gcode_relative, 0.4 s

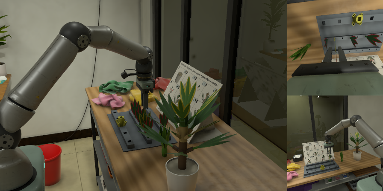R 584 275 171, 0 0 -100, 1 100 0, 20. Base. Camera 230 -918 703, 26 89 -37, 96 -29 -2

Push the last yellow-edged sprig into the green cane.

G91 G1 X0.1 Y0.3 Z-34.1
